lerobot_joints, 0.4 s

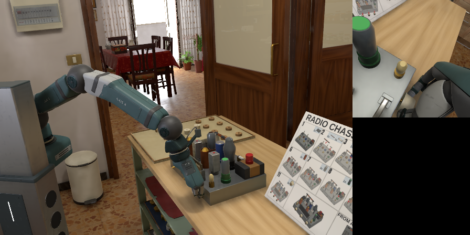R joints 103 55 65 43 47, -65 -672 852, 47 5 -88, -73 -54 -41, 13, tips 15 28 124, 15 66 125, 7 45 63. Torso joints 575. Base. Camera -973 -884 1422, 91 26 -32, 25 -97 -8
{"j1.pos": 103.5, "j2.pos": 54.8, "j3.pos": 65.0, "j4.pos": 43.0, "j5.pos": 47.2, "grip.pos": 13, "thumb_x.pos": 14.9, "thumb_y.pos": 27.5, "thumb_z.pos": 124.5, "index_x.pos": 15.1, "index_y.pos": 65.6, "index_z.pos": 125.1, "middle_x.pos": 6.6, "middle_y.pos": 45.3, "middle_z.pos": 62.9, "t1.pos": 574.9, "forward.pos": 0.0, "left.pos": 0.0, "turn_left.pos": 0.0}

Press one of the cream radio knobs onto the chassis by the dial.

{"j1.pos": 103.2, "j2.pos": 55.3, "j3.pos": 64.0, "j4.pos": 43.5, "j5.pos": 47.4, "grip.pos": 0, "thumb_x.pos": 16.2, "thumb_y.pos": 41.2, "thumb_z.pos": 121.1, "index_x.pos": 17.6, "index_y.pos": 52.9, "index_z.pos": 122.0, "middle_x.pos": 6.6, "middle_y.pos": 45.4, "middle_z.pos": 62.9, "t1.pos": 574.9, "forward.pos": 0.0, "left.pos": 0.0, "turn_left.pos": 0.0}
